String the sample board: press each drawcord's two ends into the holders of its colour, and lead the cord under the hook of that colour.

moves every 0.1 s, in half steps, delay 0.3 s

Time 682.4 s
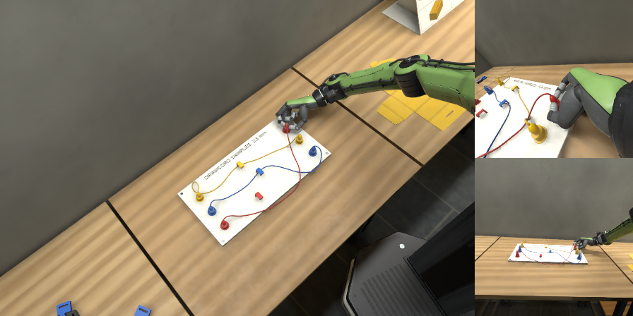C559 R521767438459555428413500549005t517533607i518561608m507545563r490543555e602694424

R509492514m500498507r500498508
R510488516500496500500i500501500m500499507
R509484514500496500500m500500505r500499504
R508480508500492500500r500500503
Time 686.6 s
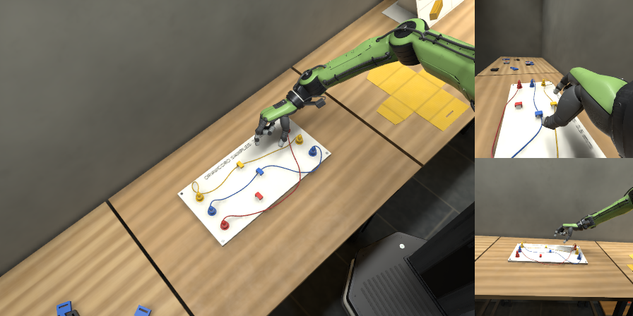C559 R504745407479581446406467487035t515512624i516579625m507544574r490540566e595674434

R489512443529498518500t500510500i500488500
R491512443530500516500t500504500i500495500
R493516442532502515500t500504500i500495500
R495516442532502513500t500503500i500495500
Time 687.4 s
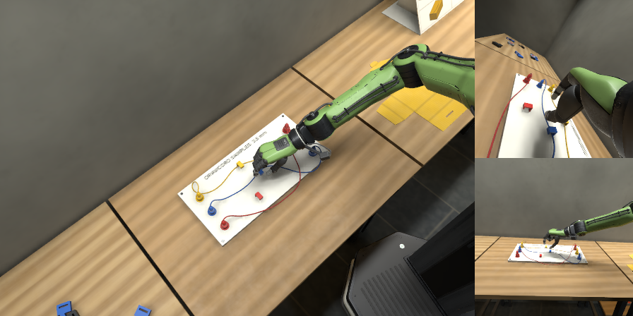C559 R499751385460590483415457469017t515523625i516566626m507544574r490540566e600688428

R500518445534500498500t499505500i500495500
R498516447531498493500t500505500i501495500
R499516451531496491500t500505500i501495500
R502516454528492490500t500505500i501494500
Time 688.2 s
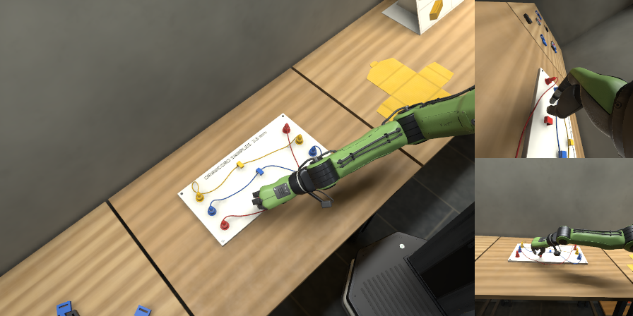C559 R499758362463589526416480450000t515535625i517554626m507544574r490540566e603715400

R501506469515490486500t500502499i500498499
R501504479512494489500t500506498i501493498m500500499r500500499
Rt501510496i502489496m500500497r500500497
Rt501512496i502487496
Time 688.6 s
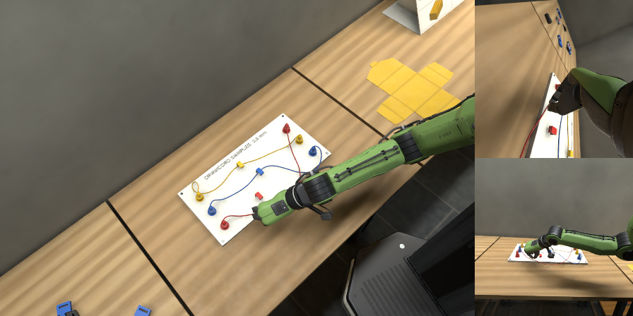C559 R499761354471588538419499441000t515539625i516552626m507544574r490540566e599720385

Rm500500497r500500497
R500500498m500500497r500500497
R500504498t501507499i501496499m500500497
R498508500i501497499r500501498
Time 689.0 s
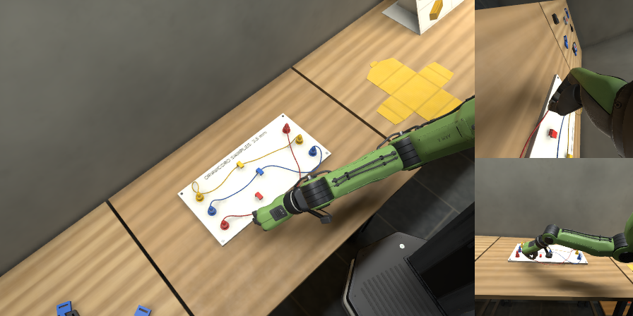C559 R499761353473588540420502441000t515540624i517550625m507544571r490540563e598721383

R498512502t500506499i500499500m500500501r500501500
R499512504t500504499i499500500m500500503r500500502
R497512505t500506498i500498499m500500504r500499504
R497512505t502512496i502489496m499500500r500500501
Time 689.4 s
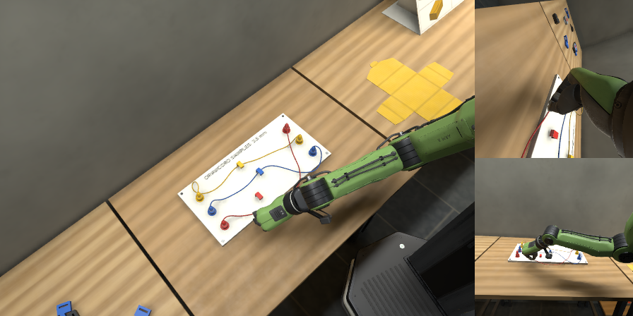C559 R499762353473588539420502441000t515539625i517550625m507544568r490541560e598721383

R497512503t501513495i502487495m500500497r500501497
R497512505t501513495r500500497
R495508505m500500497r500500497
R495506505m500500497r500501497
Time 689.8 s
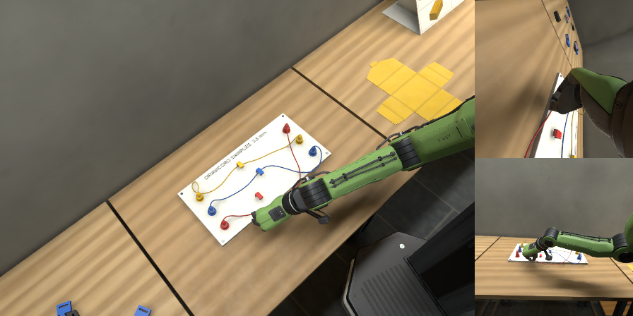C559 R498765354473588539420502441000t515541625i517551626m506544570r490541563e598721383

R493504506498502500500t502512496m500500497r500501497
R490502510498504500500m500500497
R489500513500504500500m500501498r500501498
R490500512500504500500m500501498
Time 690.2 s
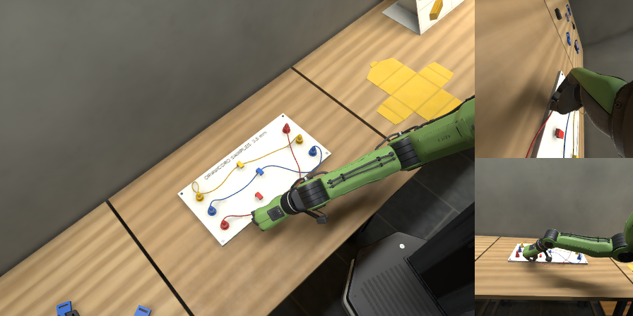C559 R497767355473588539419501441000t514542624i517551626m506544566r490542558e597720383

R491500514500504500500
R490502519500504500500
R488502519500504500500i503485494
R490502519500506500500
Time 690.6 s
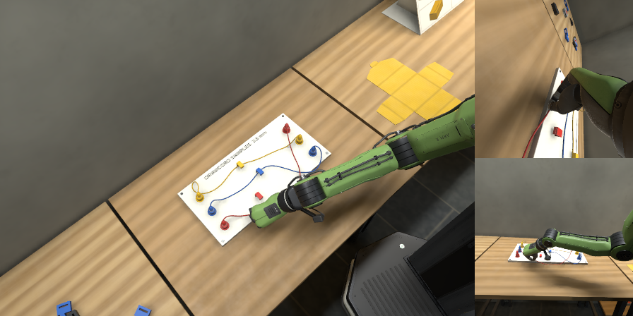C559 R495767357474588540417501444000t514541624i517551625m506545563r490543556e596720383

R492502518500506498500
R492508520502506498500
R491508523502504498500
R491508523502504498500
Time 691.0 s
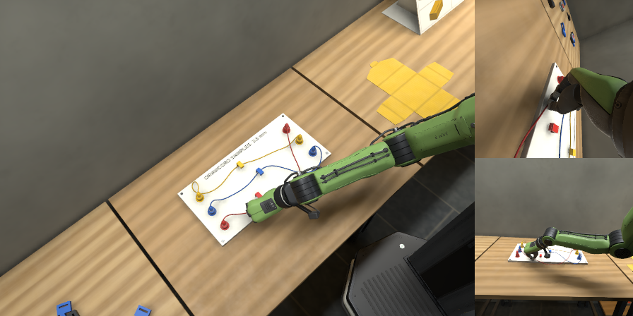C559 R493766361475588541415500447000t515542625i522549625m506545563r490543556e593719385

R488508521500506498500
R490508521500506500500
R490508521500504500500
R492508520502504498500
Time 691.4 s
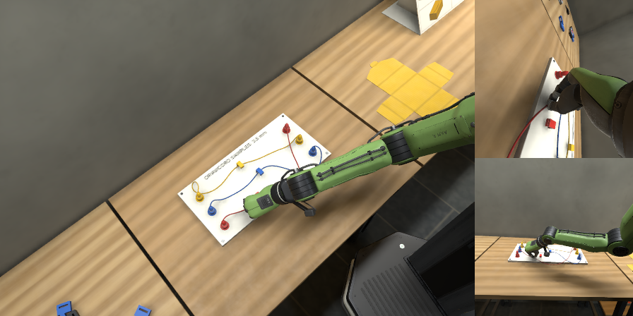C559 R491766364477588542413501450000t514541625i522548625m506545563r490543556e592718386

R492508518502504498500
R492508518500504498500
R495508513
R498506509
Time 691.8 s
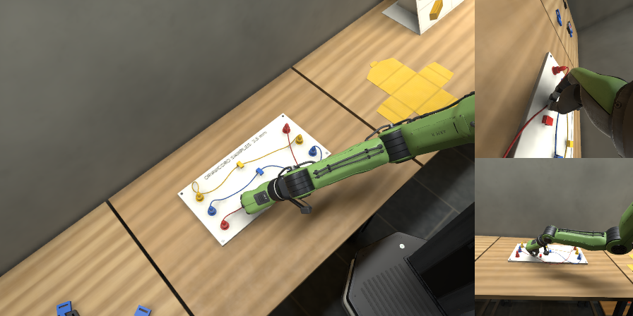C559 R489766368478588543412501453000t514541625i522547625m506545563r490543556e590717387

hold
R499506506
hold
hold
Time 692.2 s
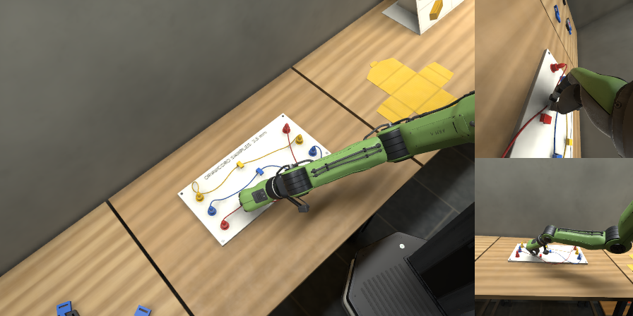C559 R488766369479588543411500454000t512542624i522546624m506545563r490543556e589716387

Rt504512496
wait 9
Ri498491496
hold
hold
Ri498491496
hold
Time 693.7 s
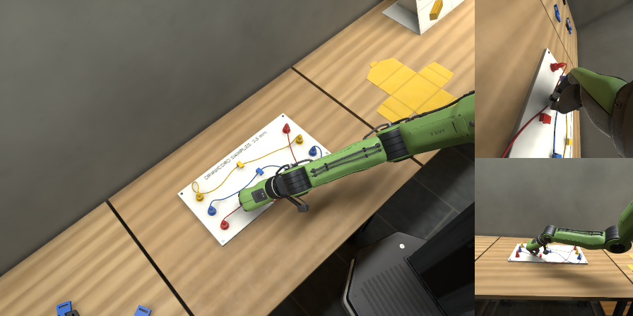C559 R488766369479588543411500454000t511544624i522545624m506545563r490543556e589716387

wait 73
R504504499
R505502497
R507502496
R505502497
hold
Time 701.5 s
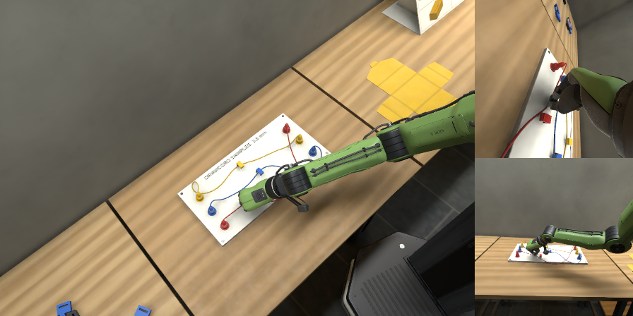C559 R488766369479588543411501454000t510544623i521544623m506545563r490543556e589716387

R500502500
R497502505
R494502510500502500500
R492502512500504500500
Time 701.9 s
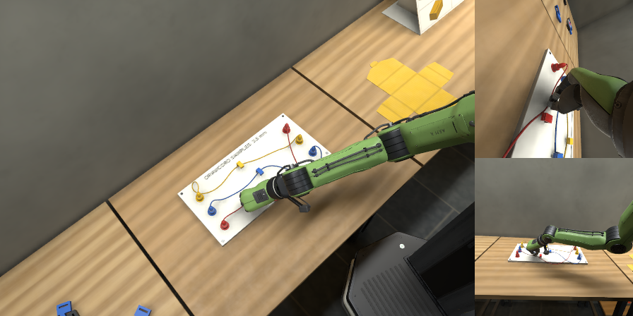C559 R489766369479588543411501454000t510544623i521544623m506545563r490543556e590717387

R490500512500504500500
R492500512
R494502512500502500500
R496502509500502500500
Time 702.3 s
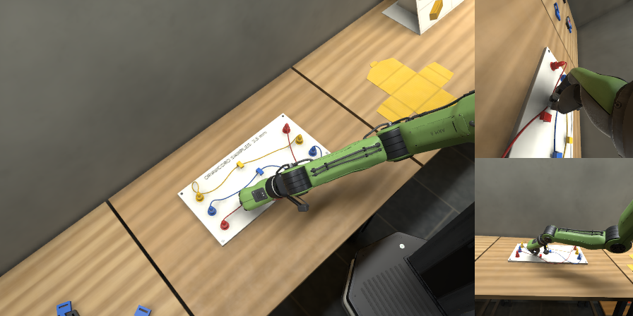C559 R488766371480588543410501456000t510544623i521544623m506545563r490543556e588716388

hold
R497502505
hold
hold
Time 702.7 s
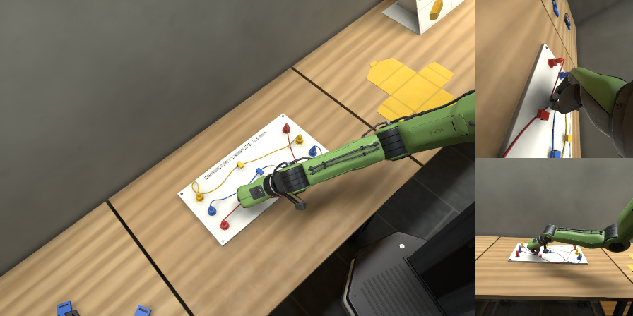C559 R487766372480588543410501457000t510544623i521544623m506545563r490543556e588716388

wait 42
R498498498
R499496496
R499492494
R503488495
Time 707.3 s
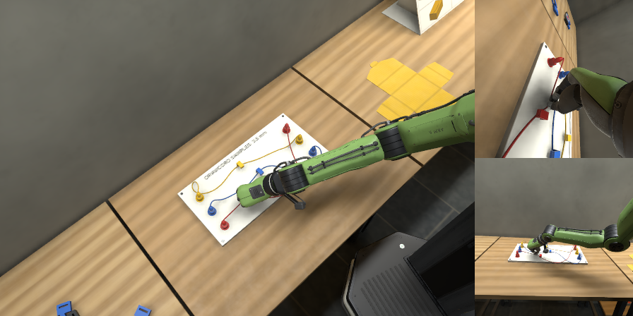C559 R486766373480588544409501458000t510544623i521544623m506545563r490543556e588715388

R505482495
R505480497500502500500
R507480494t505505498i497497498m500500502r500499502
R511484493t505495500i496508501m500499507r500499505
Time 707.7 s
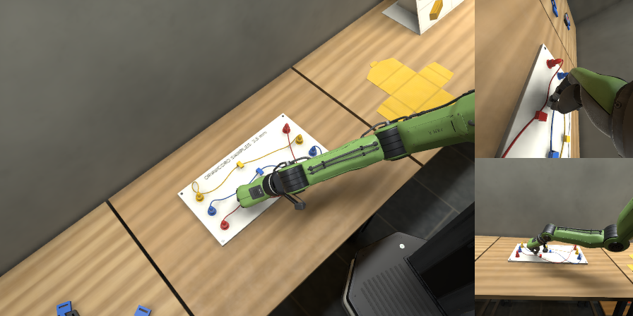C559 R487765372480588544410501457000t510544623i521544623m506545563r490543556e588715388

R517488494t505488501i496516502m500499507r500498509
R523488495500498500500t506489501i497519503m500500506r500498508
R530490497i497517502m500500506r500499505
R534492498500498500500i499506500m500499503
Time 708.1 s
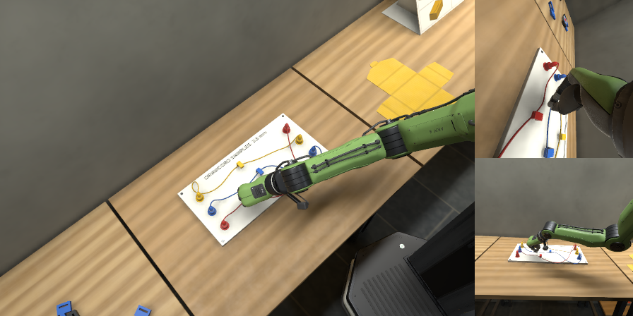C559 R488761371481588544409501458000t508542623i518544623m506544565r490542558e589715389

R536494498500496500500t501499500m500500502
R534496496500496500500t501506500i501494499
R532500497500496498500t501505499i501495499
R530504495500496498500t500503500i500497500
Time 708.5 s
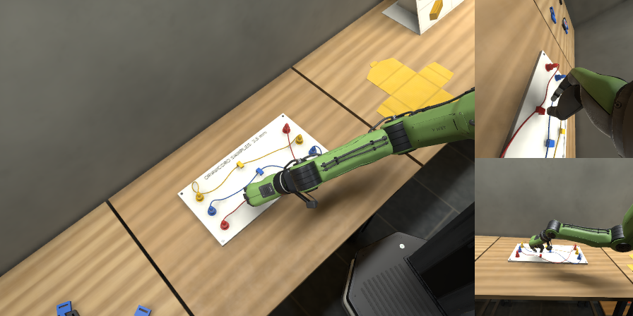C559 R495758370480588543410501457007t514531624i515562626m506543574r490540566e595715394

R528508496500494500500t500501500i500499500
R526510496500492500500t500505499i500495499m500500499r500500499
R526512496500492500500t500499500i500499500m500500501r500500501
R524514497500494498500t500503499i501496499m500500499r500500499
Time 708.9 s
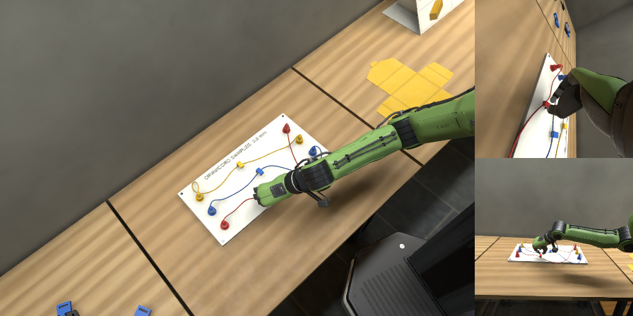C559 R501758369479588543411501454000t515536624i516557625m506544574r490540566e599715397

R521516495500494498500t500499501i500502501m500500501r500500501
R518514496500494500500t500502500i500498500m499500500r500500499
R510508498t501506498i501494498m500500498r500500498
Rt500499500i500501500m500500501r500500501
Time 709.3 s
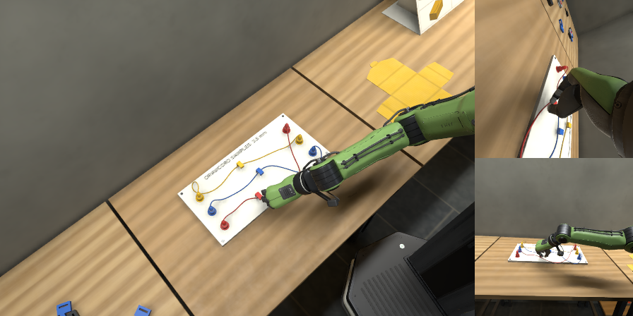C559 R507761369477588542414501449000t515538623i517554625m506544574r490540565e605715399

Rm500500501r500500501
hold
hold
R502504502498498502500
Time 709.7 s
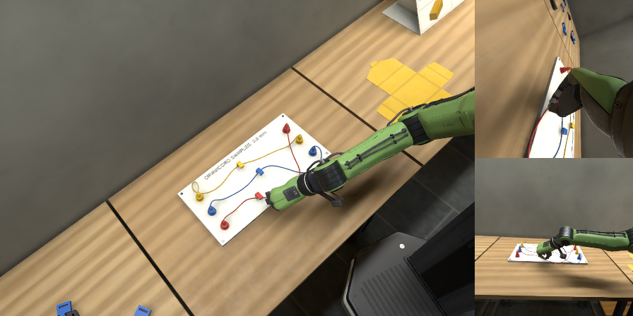C559 R509763368476588541415501447000t516540623i517553624m506544573r490540565e606715399

R503508503495494507500
R503510503495492507500
R502510502495492507500
R502510502495494507500
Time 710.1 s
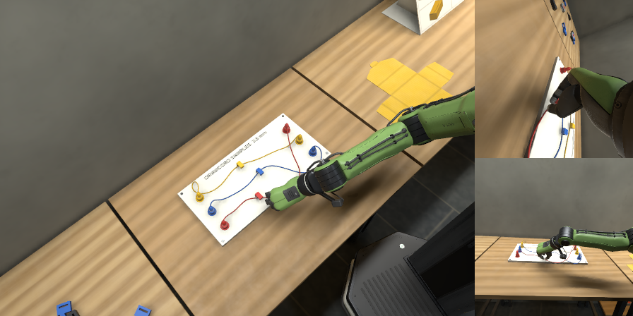C559 R509764368474588540416500446000t515537624i516556625m506544574r490540566e607715401

R503508503495494507500
R501506504495494505500
R499506504495496505500
R497502505
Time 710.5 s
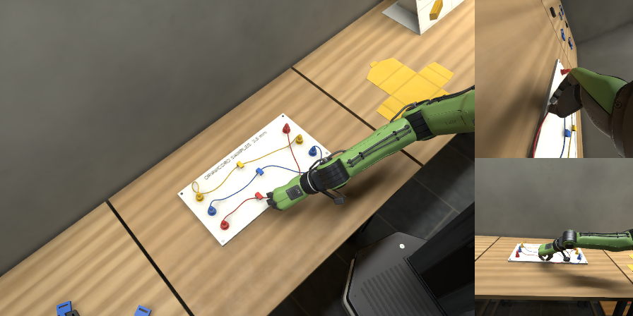C559 R510765369468588536419494442000t515537624i516556625m506544574r490540566e609714403

R495502507
R494502508500502500500
R490504510
R489504513500502500500t499500501
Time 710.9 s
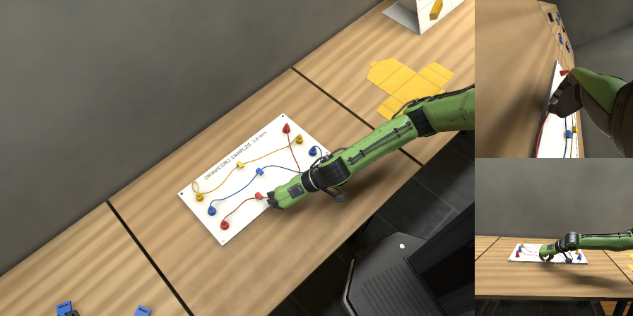C559 R510766369464587532421489440000t516537624i516556625m506544574r490540566e610713405

R490502512500504500500
R489502513t500499501
R489502513500504500500
R489502513500504500500
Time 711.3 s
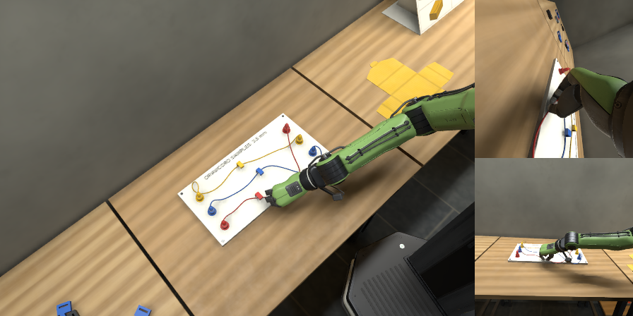C559 R508766371464587533420489441000t515538624i516556625m506544574r490540566e609712405

R488502511500504500500t501498500
R490502510t501498501
R492502510500504500500t501497501
R492502510
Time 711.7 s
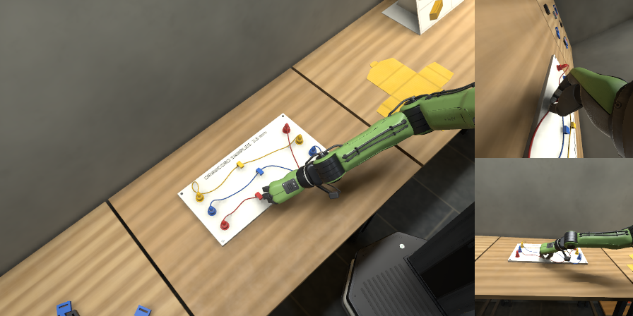C559 R506766374465587534418488444000t514539624i516556625m506544574r490540566e607712406

R490502510500504500500
R490502510
R490502510500502500500t502498500
R492502510500502500500t502498500
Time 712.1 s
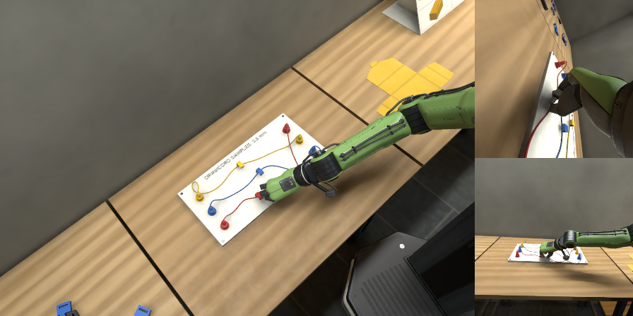C559 R504766376465587534417488446000t514538625i516556625m506544574r490540566e605711406

R494504508500502500500
hold
hold
hold
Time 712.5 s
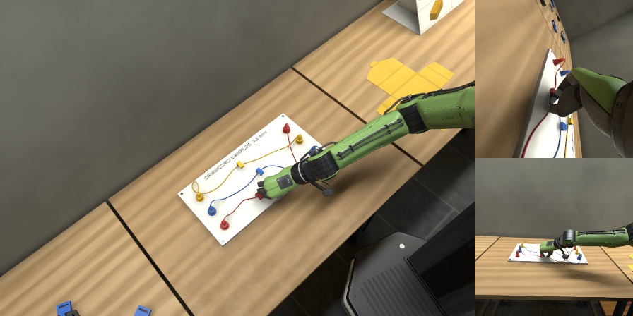C559 R502766378466587535416488447000t515537624i516556625m506544574r490540566e604711406

R498500500
R500498500500502498500
R500496500
R502492500
R502486500500500500500t500501500
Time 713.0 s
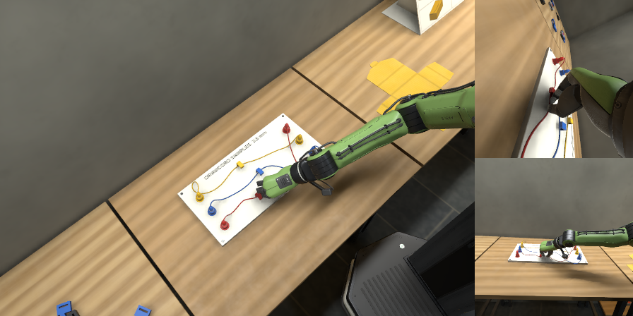C559 R502766378466587535415488448000t515537624i516556625m506544574r490540566e604711406

R504482501t499501500
R506480501500502500500
R507480503t499496500i499505500
R509476502t500487500i499514500
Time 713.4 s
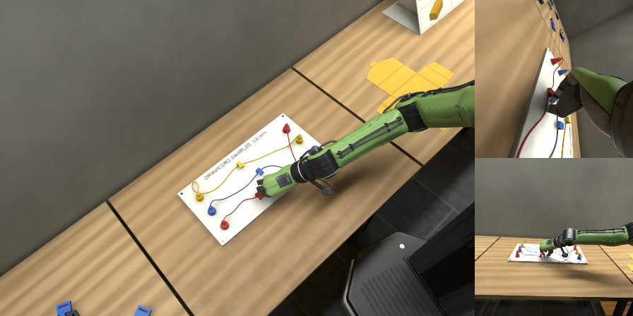C559 R503763378467587536415488448000t516536625i516556625m506544574r490540566e604710408

R515476501t500483500i499517500
R516476500
R516476500
R519478502500498500500
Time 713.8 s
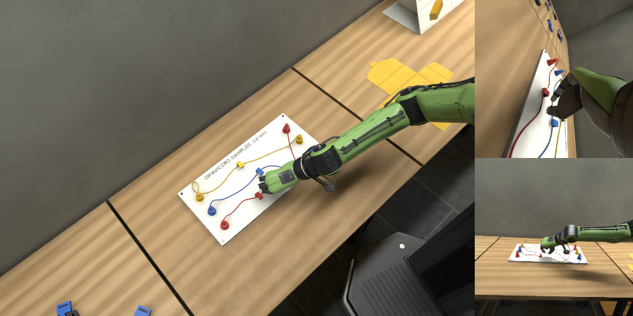C559 R504759379467587536415488449010t515529625i516564625m506544574r490540566e604708411

R519480502
R518482500500496500500
R516486498
R510492500500498500500
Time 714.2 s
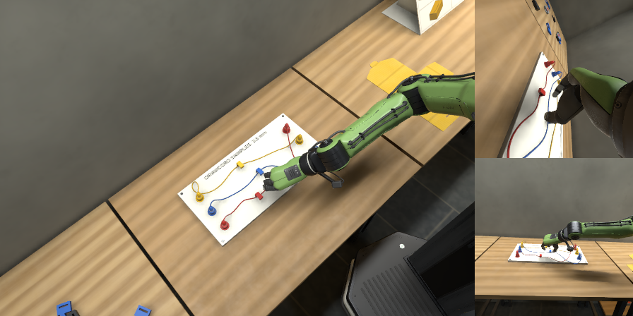C559 R509753379467587535415488448025t515519625i515574625m506544574r490540566e606702417

hold
R502500500
hold
hold
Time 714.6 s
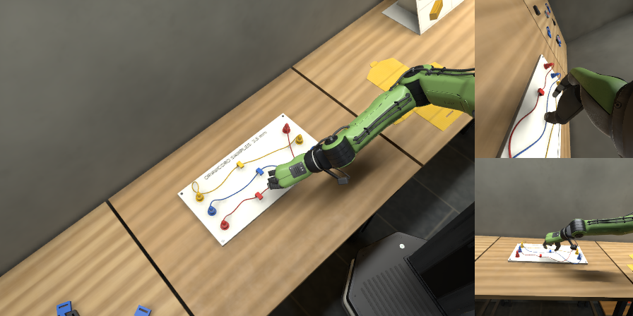C559 R511751379466587535416488447025t515519625i515574625m506544574r490540566e606699420

hold
hold
R500500502
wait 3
R510502481496500499500t500494500i500507500
R520504463489502498500t500496500i500504500
R526504451485504497500t500489500i500511500
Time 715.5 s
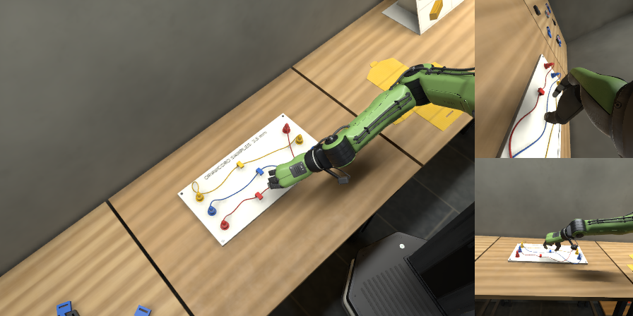C559 R511751379466587535416488447025t515519625i515574625m506544574r490540566e606699421

R528504444483504498500t500497500i500503500
R530502442483502498500t500490500i500510500
R532498440481504496500t500497500i500503500
R531494438479504497500t500489500i500510500
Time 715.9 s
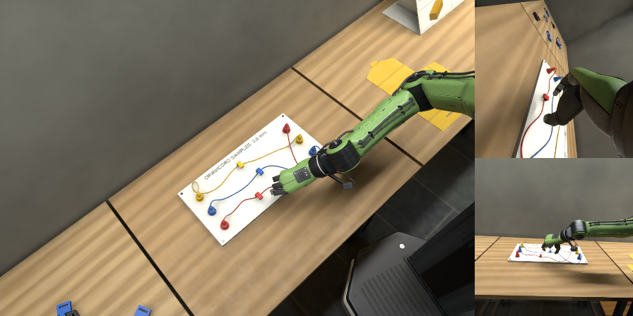C559 R514752372468590529415486449033t515514625i515580625m506544574r490540566e609703417

R531492438479504497500t500487500i500512500
R531490438479504497500
R529488436479504497500
R528484440481504496500
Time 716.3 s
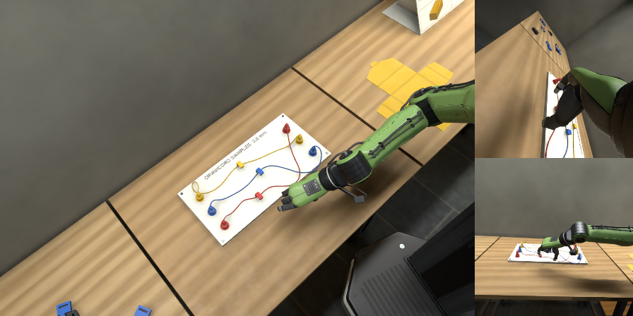C559 R522752357471594515413480454050t515503625i515591626m506544574r490540566e617712407

R527482445481504498500
R524482452483504498500
R519484459485504497500
R511490475
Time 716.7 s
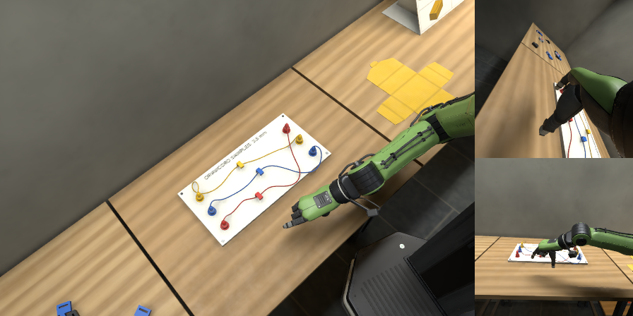C559 R527749346473596503411476460063t515494625i515599625m506544574r490540566e621716399

hold
hold
R502502500498500500500
R502500500
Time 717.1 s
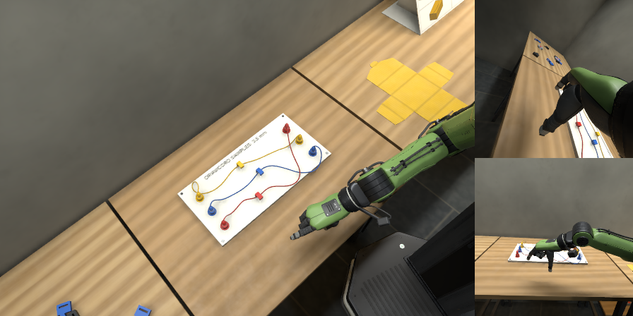C559 R531746337474596494410474465063t515494625i515599625m506544574r490540566e625720392

hold
hold
hold
hold
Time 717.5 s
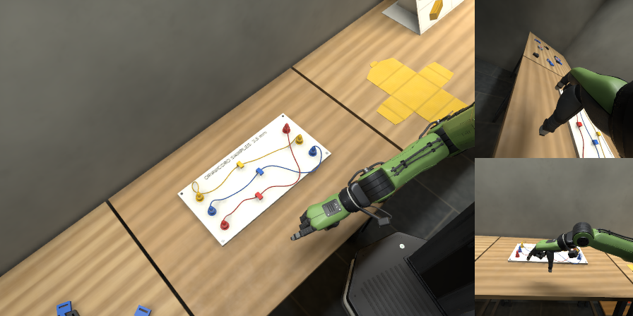C559 R531746337474596493410473465063t515494625i515599625m506544574r490540566e626720392

R498500498
hold
hold
hold
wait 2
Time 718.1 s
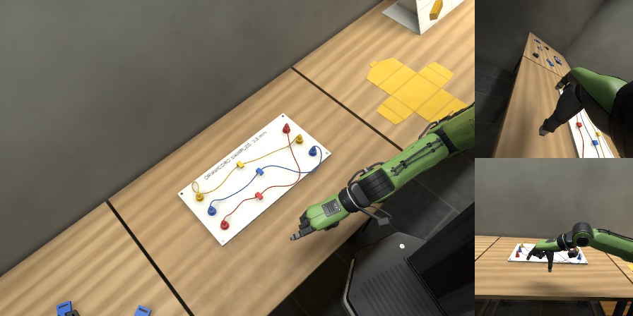C559 R530746337474596493410473465063t515494625i515599625m506544574r490540566e625720392

hold
hold
hold
hold
